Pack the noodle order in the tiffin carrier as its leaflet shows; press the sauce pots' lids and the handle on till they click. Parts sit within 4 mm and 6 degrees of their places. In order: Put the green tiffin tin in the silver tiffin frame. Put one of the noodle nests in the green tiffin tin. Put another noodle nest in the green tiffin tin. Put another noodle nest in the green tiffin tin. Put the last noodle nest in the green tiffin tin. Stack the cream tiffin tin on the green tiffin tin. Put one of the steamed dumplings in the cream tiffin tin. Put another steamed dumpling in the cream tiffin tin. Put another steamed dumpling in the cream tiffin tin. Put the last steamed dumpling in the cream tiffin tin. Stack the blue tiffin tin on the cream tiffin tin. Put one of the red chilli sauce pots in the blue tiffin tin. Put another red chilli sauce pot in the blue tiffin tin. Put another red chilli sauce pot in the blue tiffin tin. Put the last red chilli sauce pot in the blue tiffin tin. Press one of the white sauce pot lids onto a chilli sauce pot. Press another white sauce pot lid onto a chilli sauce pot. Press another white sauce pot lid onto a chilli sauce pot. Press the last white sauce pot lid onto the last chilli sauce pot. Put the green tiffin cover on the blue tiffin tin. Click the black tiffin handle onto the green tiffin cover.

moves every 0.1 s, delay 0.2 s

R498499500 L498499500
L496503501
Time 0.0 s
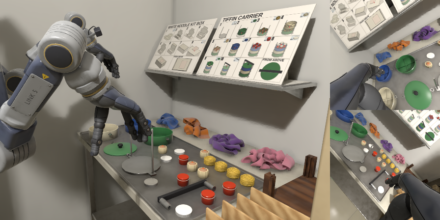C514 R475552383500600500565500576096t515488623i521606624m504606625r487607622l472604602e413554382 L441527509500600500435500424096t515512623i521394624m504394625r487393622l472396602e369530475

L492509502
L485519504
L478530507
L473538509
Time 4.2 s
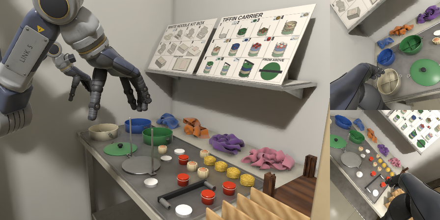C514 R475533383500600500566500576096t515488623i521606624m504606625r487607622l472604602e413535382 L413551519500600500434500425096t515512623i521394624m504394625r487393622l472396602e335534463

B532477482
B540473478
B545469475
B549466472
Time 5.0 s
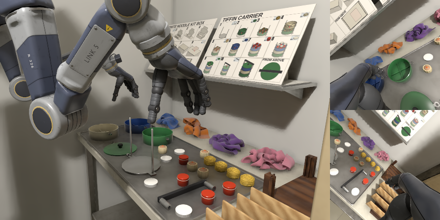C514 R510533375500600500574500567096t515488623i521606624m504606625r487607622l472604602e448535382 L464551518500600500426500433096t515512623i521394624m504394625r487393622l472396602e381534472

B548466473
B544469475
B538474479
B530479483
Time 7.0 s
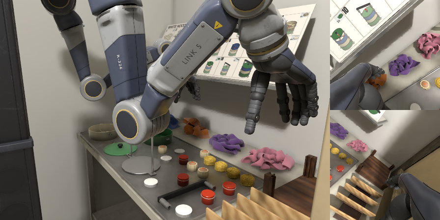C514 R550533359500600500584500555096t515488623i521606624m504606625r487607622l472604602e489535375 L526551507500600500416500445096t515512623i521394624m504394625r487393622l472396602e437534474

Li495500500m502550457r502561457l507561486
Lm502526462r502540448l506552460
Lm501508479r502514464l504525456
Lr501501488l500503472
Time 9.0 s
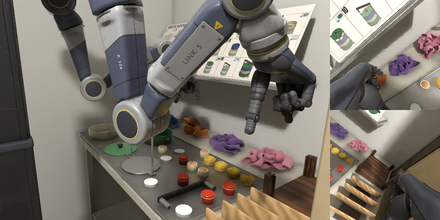C514 R550533359500600500584500555071t515488623i515605624m506543575r490540567l479539561e489535375 L526551507500600500416500445072t515512623i515395624m506456574r490460566l478461560e437534474

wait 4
L494503505500497500500t500495502i500511502
L488508511500494500500t500488502i500517502
L480516520500490500500t500489501i500515501
L474525527500485500500t500488500i500511500
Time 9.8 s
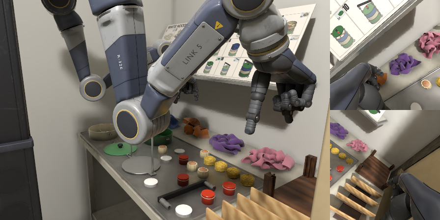C514 R550533359500600500584500555071t515488623i515606624m506543574r490540566l479539560e489535375 L525552508499600500418500443065t515509624i515402625m506456574r490460566l478461560e436534474

L472532529500482499500t500491500i500511500
L472536529500482499500t500489500i500511500
L473538527500482500500t500489500i500511500
L473539527500481500500t500490500i500512500
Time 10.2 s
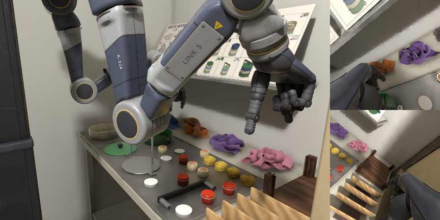C514 R550533359500600500584500555071t515488623i515606624m506543574r490540566l479539560e489535375 L514564520500600500434500425042t515495625i515419626m506456574r490460566l478461560e428536472

L474539527501481500500t500491500i500506500
L474539526501482500500t500491500i500505500
L475537526500482500500
L476534524500484500500t500493498i501512497m500500499r500500499l501499499
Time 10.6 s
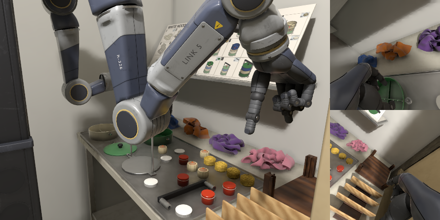C514 R550533359500600500584500555071t515488623i515606624m506543574r490540566l479539560e489535375 L503582532500600500458500409024t515482625i515430626m506456574r490460566l478461560e423537470

L482525517501488500500t500497500i500502500m501500500r500501500l501500500
L489516510501492500500t500494499i500505499m500500499r500501500
L495507505t501486497i502511497m500500497r500500498l500500498
L498501501500499500500t500499500i500497500m500500501r500499500l500499500
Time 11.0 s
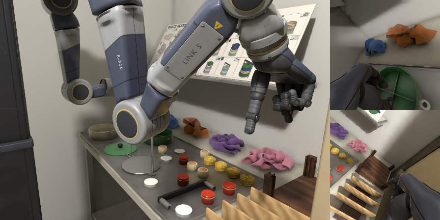C514 R550533359500600500584500555071t515488623i515606624m506543574r490540566l479539560e489535375 L494595541500600500478500402013t515475624i516436625m507456574r490460566l479461559e423537470

Lm500500502l500500501
L499499500t499507502i498490502r500500501
L499500500
L499504500
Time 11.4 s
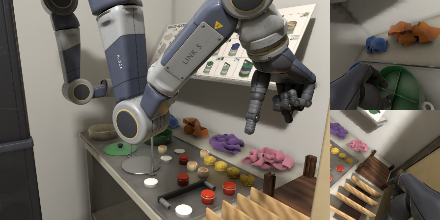C514 R550533359500600500584500555071t515488623i515606624m506543574r490540566l479539560e489535375 L494596542500600500480500402011t515472624i516435625m507456574r490459566l479461560e424537470

L499510500
L499516500
L499519500
L499516500
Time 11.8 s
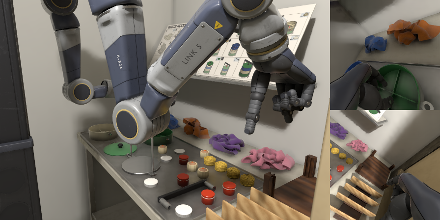C514 R550533359500600500584500555071t515488623i515606624m506543574r490540566l479539560e489535375 L494600542500600500480500402014t515474625i515433625m506456575r490460566l479461560e424537470

L499510500
L499505500
hold
hold
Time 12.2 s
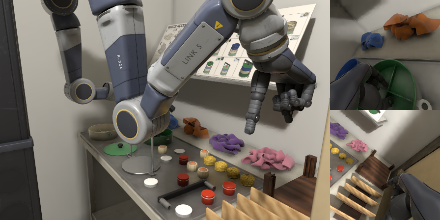C514 R550533359500600500584500555071t515488623i515606624m506543574r490540566l479539560e489535375 L494606542500600500480500402014t515474625i515433625m506456575r490460566l479461560e425536471

hold
Lt500493500i500504500
hold
Lt500494500i500505500
Lt500495500i500505500
Lt500495500i501505500
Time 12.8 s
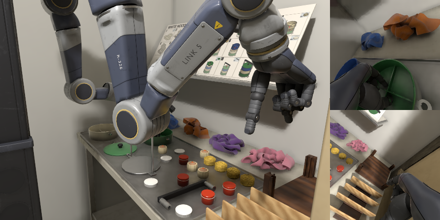C514 R550533359500600500584500555071t515488623i515606624m506543574r490540566l479539560e489535375 L494606542500600500480500402008t515469625i515435625m506456575r490460566l479461560e425536471

Lt500495500i501505500
Lt500500499i501505500
Lt500497499i500502499
Lt501492497i501506497m500500498r500500499l500500499
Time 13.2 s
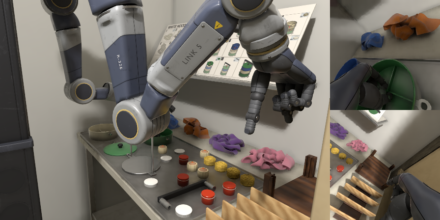C514 R550533359500600500584500555071t515488623i515606624m506543574r490540566l479539560e489535375 L494606542500600500480500402001t515464625i516441626m506456575r490460566l479461560e425536471

Lt501487496i502510496m500500497r500500497l501500497
Lt501487496m500500497
Li501511496m500500497r500500497l501500497
Lm500500497r500500497l501500497
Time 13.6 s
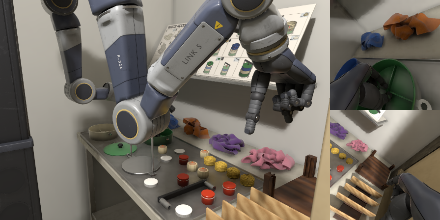C514 R550533359500600500584500555071t515488623i515606624m506543574r490540566l479539560e489535375 L494606542500600500480500402000t516462624i517442625m506456572r490460563l479461557e425536471

Lm500500497r500500497
Lm500500497r500500497l500500498
L499497500m500500497r500500497l500500498
L499494500
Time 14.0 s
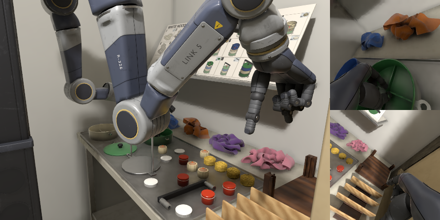C514 R550533359500600500584500555071t515488623i515606624m506543574r490540566l479539560e489535375 L494606542500600500480500402000t515462624i516442625m507456568r491460560l480461554e425536471

L499489498m500500497r499499498l500499498
L499482496
L497474491m500500497l500499499
L496467485m500499498r500499499l500499499
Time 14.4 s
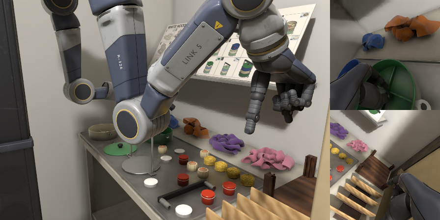C514 R550533359500600500584500555071t515488623i515606624m506543574r490540566l479539560e489535375 L494603542500600500480500402000t515462624i516442625m507456565r490460558l479460552e425537471

L495463478
L494461472501499500500
L493460469r500498499l500499500
L493459468
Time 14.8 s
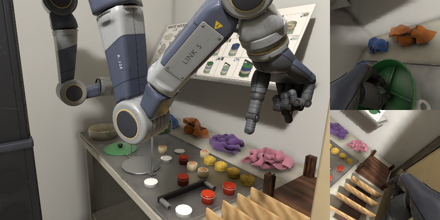C514 R550533359500600500584500555071t515488623i515606624m506543574r490540566l479539560e489535375 L492588534500600501480500402000t515462624i516442625m507455563r490459557l478459551e419537468

L492459467
L492459467500499500500
L493462467
L492466465
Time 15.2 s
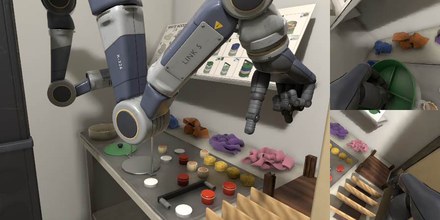C514 R550533359500600500584500555071t515488623i515606624m506543574r490540566l479539560e489535375 L489570520500600501481502402000t515462624i516442625m507455563r490457556l478458551e412537465

L491472462500499501500
L491481458
L490490454500499500500
L488496451
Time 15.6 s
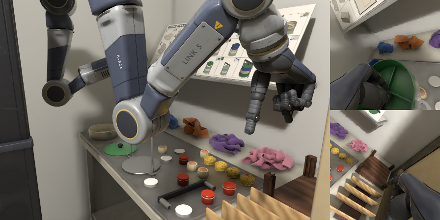C514 R550533359500600500584500555071t515488623i515606624m506543574r490540566l479539560e489535375 L486556503500600502483502402000t515462624i516442625m507455563r490457556l478458551e409537465

L489501452500499500500
L490505456
L492510464
L494516475
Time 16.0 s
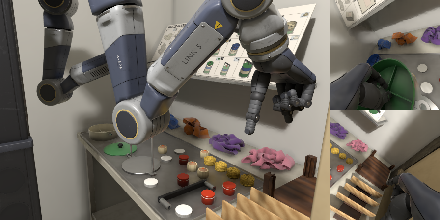C514 R550533359500600500584500555071t515488623i515606624m506543574r490540566l479539560e489535375 L481556482501600502484503401000t515462624i516442625m507455563r490457556l478458551e406537467

L496521486
L497522494
L498518499
L499511501500499500500
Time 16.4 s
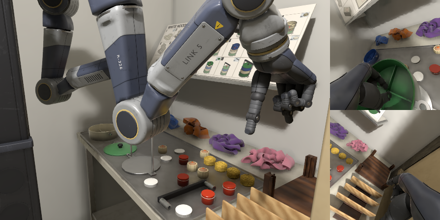C514 R550533359500600500584500555071t515488623i515606624m506543574r490540566l479539560e489535375 L480563473500600502484503401000t515462624i516442625m507455563r490457556l478458551e404536468

L499505500
L499501500
hold
L498499500
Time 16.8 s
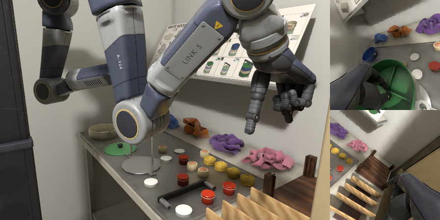C514 R550533359500600500584500555071t515488623i515606624m506543574r490540566l479539560e489535375 L480568473500600502485502401000t515462624i516442625m507455563r490457556l478458551e402536468

hold
L498500500500501500500
L498502500499501500500
L499504501
L499505501
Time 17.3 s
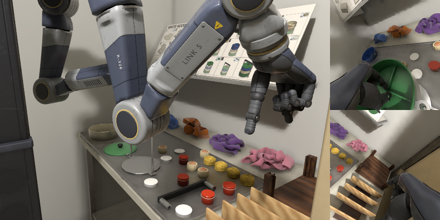C514 R550533359500600500584500555071t515488623i515606624m506543574r490540566l479539560e489535375 L479568473500600502484502401000t515462624i516442625m507455563r490457556l478458551e402536468

L498505500
L498505500
L499503500499501500500
hold
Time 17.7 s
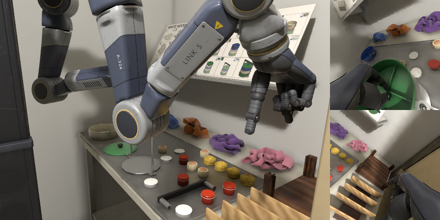C514 R550533359500600500584500555071t515488623i515606624m506543574r490540566l479539560e489535375 L479571473500600502484502401000t515462624i516442625m507455563r490457556l478458551e401536468

hold
L499503499
L499508499
L498517499
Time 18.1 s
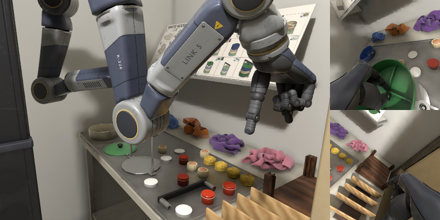C514 R550533359500600500584500555071t515488623i515606624m506543574r490540566l479539560e489535375 L479572473500600501483501401000t515462624i516442625m507455563r490457556l478458551e400536468

L498525500
L498531500
L499534500
L499535500
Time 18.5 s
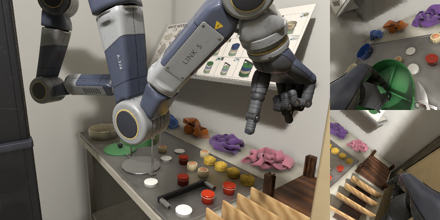C514 R550533359500600500584500555071t515488623i515606624m506543574r490540566l479539560e489535375 L479583472500600501483501401000t515462624i516442625m507455563r490457556l478458551e399535468

L499534500
L498531500
L498526500
L499516500
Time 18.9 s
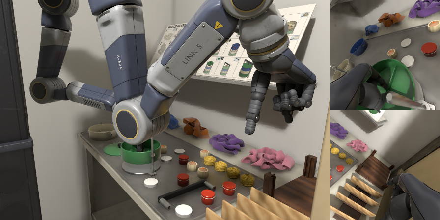C514 R550533359500600500584500555071t515488623i515606624m506543574r490540566l479539560e489535375 L479597472500600501483501401000t515462624i516442625m507455563r490457556l478458551e399535468

L499507500
L499502500
hold
hold
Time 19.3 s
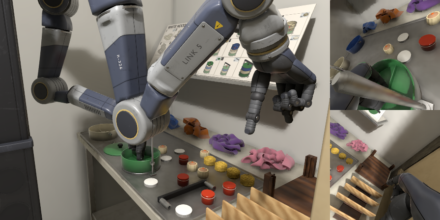C514 R550533359500600500584500555071t515488623i515606624m506543574r490540566l479539560e489535375 L479604472500600501483501401000t515462624i516442625m507455563r490457556l478458551e401536468

R500503506500499500500t500508502i500492502 L499500500t501495498i501506498
R501509514t500512501i500489501 Lt499500500i500501500
R502516525501497501500t500512501i500488501 Lt500501500i500498500
R504522536502496501500t500511500i500489500 Lt500503500i500497500
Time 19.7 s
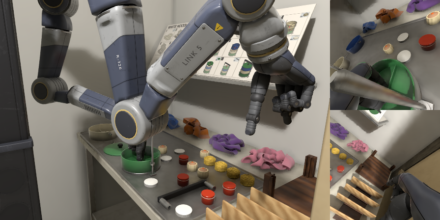C514 R550535362500600500583500556060t515495625i515598626m506543574r490540566l479539560e487536376 L479604472500600501483501401000t515463624i516442625m507455563r490457556l478458551e401536468

R505527542502496501500t500511500i500489500 Lt500504500i499496500
R506528543502495501500t500504500i500495500l500500499 Lt500509500i499492500m500500502r500501502l500501501
R506528543502495501500t501517499i501483499m500500498r500500498l500500498 L500495500501501500500t500509500i499494500m500499504r500503503l500500503
R506528544502496501500t500501500i500499500m500501500r499500500l500500499 L501488500501502500500t500509500m500501504r500502506l500501504
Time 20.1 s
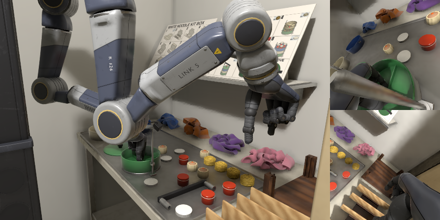C514 R553545377497600502580501561042t515507625i515585625m506543574r490540566l479539560e479537379 L479604472500600501483501401004t515466624i515438625m507455563r490457556l478458551e401536468

R506529544502496501500t500514499i500486499m500500499r500500499l500500499 L506479500501506501500t500503500m499502507r500501504
R506529543502495501500t499496500i499506500m500500501r500500501l500500501 L511473500502511502500l501502505
R506528543502495501500 L515471500503515502500t500499500m500499504r500500502l501502503
R506528543502495501500 L517470500504517502500m500500502l501501503
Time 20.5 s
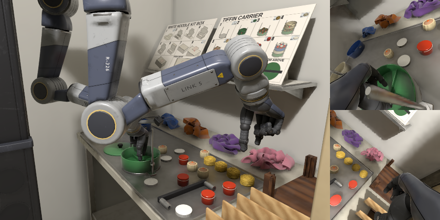C514 R556558397494600505575501566026t515517624i515574625m506544573r490540565l479539559e472537379 L482597473499600502476502403015t515475624i515433625m506457570r490460561l478460555e400536468

R506528544502496501500 L519470500504517503500m500500502r500500502
R507528544502496501500 L519471500503517503500m500500502r500500502
R507529543502495500500 L519473500503518502500r500500502l500500501
R507529543502495500500 L520476501504518502500r500500502
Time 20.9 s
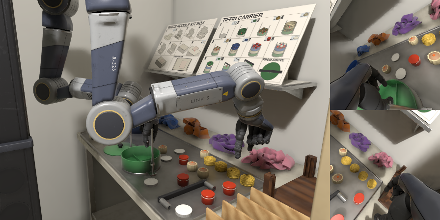C514 R559571416491599507570502572036t515511624i515582625m506543574r490540566l479539560e473537379 L490584473496600508452506412014t515474624i515432625m506457573r490460564l479461559e402536468

R506528543503496501500 L522486501504517503500
R507527543503496501500 L526497500503517503500
R507526542502496501500 L529505501503517502500
R507524539502496501500 L531511502503517502500
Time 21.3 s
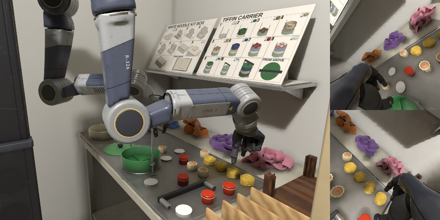C514 R562586438488599509564501577036t515511624i515583625m506543574r490540566l479539560e483537381 L501576474494599516428507431014t515474624i515432625m506456574r490460566l479461560e409537468

R505518529502497500500 L531513501503517502500
R503510517 L530513501504518502500
R501503507 L530513501504518502500
R499500502 L530513501503517502500
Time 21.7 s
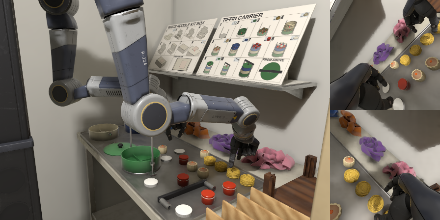C514 R564594451486598510560501580036t515511624i515583625m506543574r490540566l479539560e491535384 L514581475495598522413507451014t515474624i515432625m506456574r490460566l479461560e415537468

L530513501503517502500
R499499499500499500500 L531513501503517502500
L531513501503517502500
R500499500 L530513501503518502500
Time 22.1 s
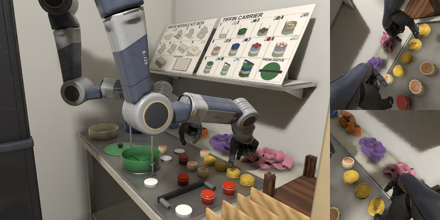C514 R564595452486599510560500580036t515511624i515583625m506543574r490540566l479539560e492535385 L528587475498596528403505476014t515474624i515432625m506456574r490460566l479461560e425537469

L529512501503517502500
L526511501502515501500
L519508501501511501500
L511505500501507501500
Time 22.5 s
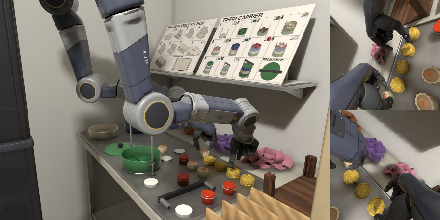C514 R564595452486598510559500580036t515511624i515583625m506543574r490540566l479539560e492535385 L542593476502594533400501502014t515474624i515432625m506456574r490460566l479461560e437534471

L504502500
L500500500500501499500
hold
L498500500
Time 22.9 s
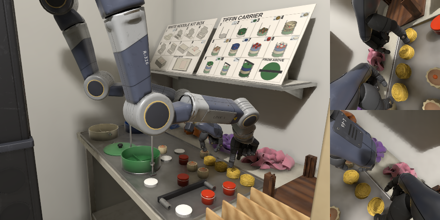C514 R564595452486598510559500580036t515511624i515583625m506543574r490540566l479539560e492535385 L547595476504594534401500511014t515474624i515432625m506456574r490460566l479461560e443532472

hold
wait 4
R498499500 L499501500t500509500i500491500
L499502500t500515500i500485500
L499504500
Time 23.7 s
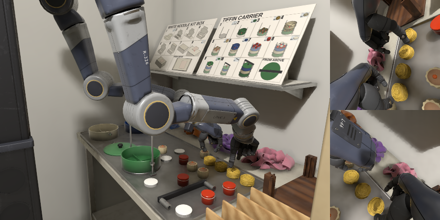C514 R564595452486598510559500580036t515511624i515583625m506543574r490540566l479539560e492535385 L547595476504594534401500511014t515474624i515432625m506456574r490460566l479461560e443532472

R499499500 L499505500
L499506500
L499507499
L498510499
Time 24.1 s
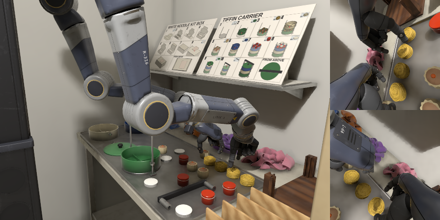C514 R564595452486598510559500580036t515511624i515583625m506543574r490540566l479539560e492535385 L547597476504594534401500511036t515488624i515418625m506456574r490460566l479461560e443532472

L498512500
L499512500500500500500
L499510500
L499506500
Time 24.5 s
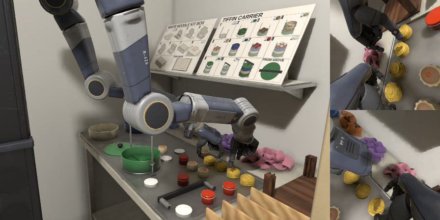C514 R564595452486598510559500580036t515511624i515583625m506543574r490540566l479539560e492535385 L547601476504594534401500511037t515489624i515418625m506456574r490460566l479461560e444531472

hold
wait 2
Lt500494500i500505500
L499500500
Lt500495500i500505500
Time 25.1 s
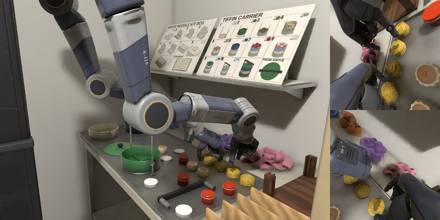C514 R564595452486598510559500580036t515511624i515583625m506543574r490540566l479539560e492535385 L547605476504594534401500511037t515489624i515418625m506456574r490460566l479461560e446531472

L499500500t500496500i500505500
Lt500497500i500505500
Lt500497500i500505500
Lt501500500i500501500
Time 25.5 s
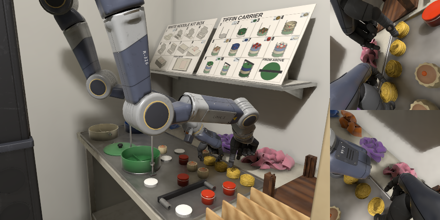C514 R564595452486598510559500580036t515511624i515583625m506543574r490540566l479539560e492535385 L547605476504594534401500511028t515483624i515424625m506456574r490460566l479461560e446531472

Lt501494499i501505499m500500499r500500499l500500499
Lt501489498i502511498m500500497r500500497l501500497
L498498500t501486498i502513498
L497493500m500500497r500500497l501499497
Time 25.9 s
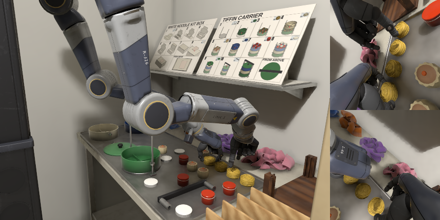C514 R564595452486598510559500580036t515511624i515583625m506543574r490540566l479539560e492535385 L547605476504594534401500511025t515481624i515426625m506456573r490460565l479461559e446531472

L493487501t500486497i501514497m500500497r500500497l501500497
L483477502500501500500t500486498m500500497l500500498
L472469503m500500497r500500497l500500498
L461469504500502500500
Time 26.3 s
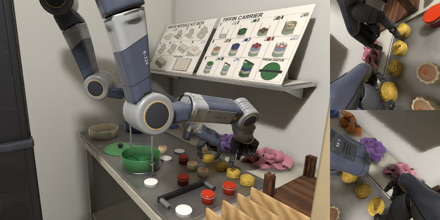C514 R564595452486598510559500580036t515511624i515583625m506543574r490540566l479539560e492535385 L545601477504594534401500512024t515480624i516427625m506456569r491460561l479461555e443532472

L454473504t501486497m500500497r500499497l500499498
L450481505500502500500
L448490506m500500497l500499498
L445495506500501501500m500499498r499499499
